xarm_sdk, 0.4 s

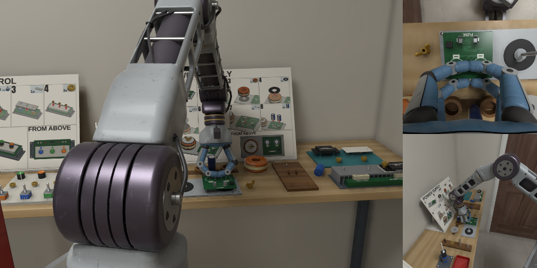R 843 172 14, -31 -21 -93, -56 83 0, 0, tips 19 -6 129, 18 4 129, -18 8 131, -18 -9 131. Base. Camera -15 -300 476, 81 49 -32, 51 -86 -2
arm.set_servo_cartesian([842.9, 172.4, 14.5, 179.7, -22.0, -145.6])
arm.set_gripper_position(0)
arm.move_thumb(18.7, -6.2, 129.1)
arm.move_index(18.4, 4.4, 129.0)
arm.move_middle(-18.4, 8.2, 131.0)
arm.move_ring(-18.4, -8.5, 131.2)
base.move(0.0, 0.0, 0.0)

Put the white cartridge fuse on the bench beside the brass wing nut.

arm.set_servo_cartesian([848.0, 165.5, 14.0, 179.4, -21.9, -145.6])
arm.move_thumb(18.6, 1.1, 124.6)
arm.move_index(18.4, -7.5, 121.2)
arm.move_middle(-18.4, -7.3, 120.7)
arm.move_ring(-18.4, 7.0, 120.9)
base.move(-0.2, -0.1, 0.0)
